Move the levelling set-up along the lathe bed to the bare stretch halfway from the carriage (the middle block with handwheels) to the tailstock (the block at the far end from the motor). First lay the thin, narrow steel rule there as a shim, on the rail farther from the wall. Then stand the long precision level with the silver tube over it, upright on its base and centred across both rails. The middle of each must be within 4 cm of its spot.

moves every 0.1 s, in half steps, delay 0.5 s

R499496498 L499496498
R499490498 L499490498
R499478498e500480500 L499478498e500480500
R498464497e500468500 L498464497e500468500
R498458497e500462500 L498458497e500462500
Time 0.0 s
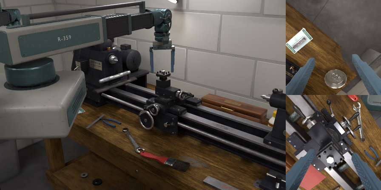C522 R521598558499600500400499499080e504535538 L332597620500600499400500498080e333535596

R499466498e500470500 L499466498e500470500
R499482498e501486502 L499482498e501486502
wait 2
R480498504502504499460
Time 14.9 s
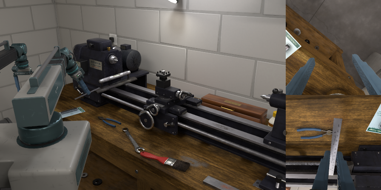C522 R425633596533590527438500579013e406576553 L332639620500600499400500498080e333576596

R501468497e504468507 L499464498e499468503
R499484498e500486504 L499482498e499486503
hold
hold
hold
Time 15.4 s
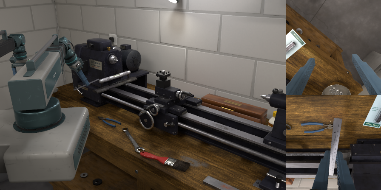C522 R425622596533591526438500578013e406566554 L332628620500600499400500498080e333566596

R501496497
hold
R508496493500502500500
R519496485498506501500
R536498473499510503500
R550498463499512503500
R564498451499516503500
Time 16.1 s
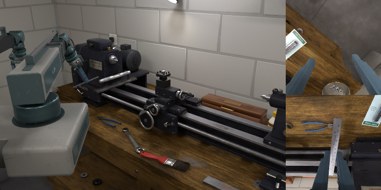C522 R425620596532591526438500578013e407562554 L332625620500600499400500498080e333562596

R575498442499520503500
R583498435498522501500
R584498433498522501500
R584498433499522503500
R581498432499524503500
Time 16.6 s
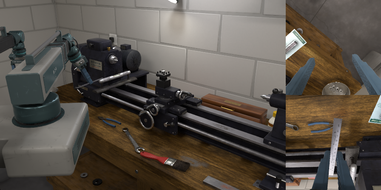C522 R434620590533592522445499583013e415562549 L332625620500600499400500498080e333562596

R581498432499524503500
R581498432498522501500
R581498432497522502500
R581498432499524503500
R578498431499524503500
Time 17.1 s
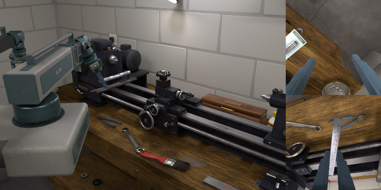C522 R456621572534593515463499593013e433562536 L332625620500600499400500498080e333562596

R576498428499524503500
R575498426499524503500
R574498422499524503500
R570498420499524503500
R567498419499526503500
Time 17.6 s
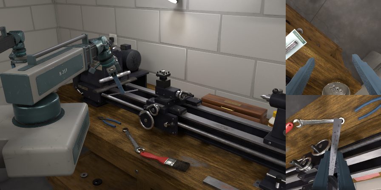C522 R478621554533594506484499599013e451562524 L332625620500600499400500498080e333562596

R566498417499526503500
R563498417499524503500
R562498415499524503500
R562498415499526503500
R563498417501526502500
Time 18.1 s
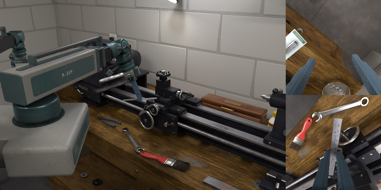C522 R499622533531595499507499600013e467562511 L332625620500600499400500498080e333562596

R564498418501526502500
R572498428499526503500
R583498444499526503500
R593498466501524502500
R599498488500520500500
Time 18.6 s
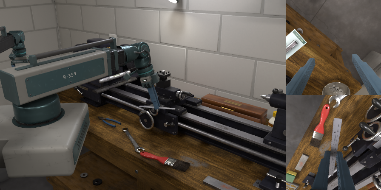C522 R516623510526596492531500595013e483562496 L332625620500600499400500498080e333562596

R601498505500518500500
R598498516501516502500
R599498521501514502500
R599496521500514500500 L499496498
R591496520502514499500
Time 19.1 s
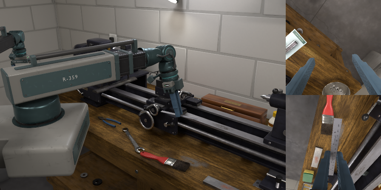C522 R539623496521597487552500585013e506562491 L332625620500600499400500498080e333562596

R579496518503512501500
R562496513503510501500
R546496509500506500500
R525496504500504500500
R510496501
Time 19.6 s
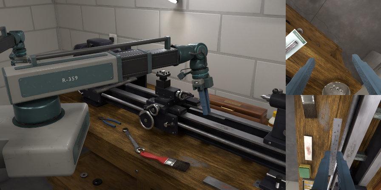C522 R567623501518597485564501577013e535562499 L332625620500600499400500498080e333562596

hold
hold
hold
hold
R496498497
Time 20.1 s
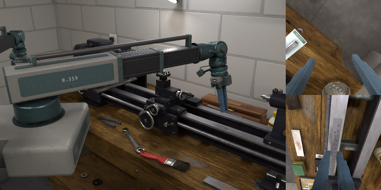C522 R580623504516598484570501572013e547562503 L332625620500600499400500498080e333562596

R496506497e499510498 L499508498e500510500
R498522497e500526500 L498524497e500526500
R499538498e502538499 L499540498e500538500
R499548498e503544498 L499550498e500544500
R499554498e504544495 L499554498e500544500
R498552497e503544496 L498552497e500544500
R498548497e500544500 L496550497e500544500
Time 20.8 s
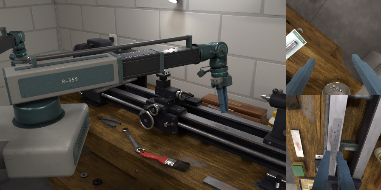C522 R580626504516598484569500572013e547564503 L332627620500600499400500498080e333564596

R499536498e495542503 L496538497e500542500
R497518499e497522502 L499520498e500522500
L499502498
R500498496
L498500497
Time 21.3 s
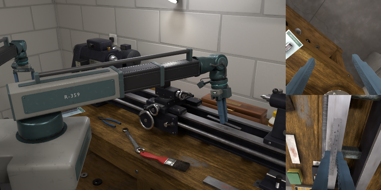C522 R580639504515598485569500572013e547577502 L332640620500600499400500498080e333577596

hold
hold
hold
R499496498500500500515
R499496498500500500513
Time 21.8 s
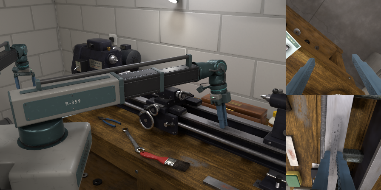C522 R580641504516598484569500572013e547580503 L332643620500600499400500498080e333580596

hold
hold
hold
hold
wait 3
L499496498
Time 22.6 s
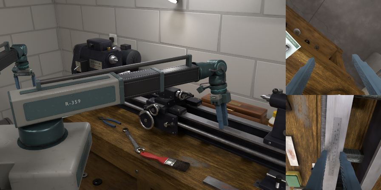C522 R580641504516598484569501572026e547580503 L332643620500600499400500498080e333580596

R497488499e498492501 L499488498e500492500
R497472499e498476501 L499474498e500476500
R498456497e498464501 L496456497e500464500
R498444497e497456502 L496446497e500456500
R499436498e494456506 L499438498e500456500
R499440498e495456503 L499442498e500456500
R498442497e498456501 L499440498e500456500
R498442497e497458499 L498442497e500458500
R498450497e501456497 L498448497e500456500
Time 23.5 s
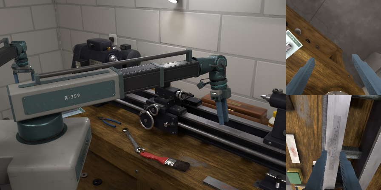C522 R580634504516597484570501572026e547573503 L332636620500600499400500498080e333573596

R499464498e503468496 L497464499e500468500
R499484498
hold
L498500497
hold
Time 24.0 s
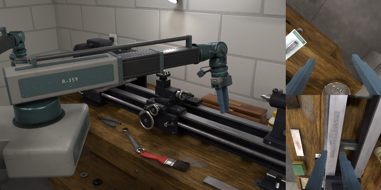C522 R580622504516597484569501572026e547560503 L332623620500600499400500498080e333560596

hold
R478496494501496497518
R456496488500492496500
R435494481499490494500
R421494478501486493500
R408494475501484493500
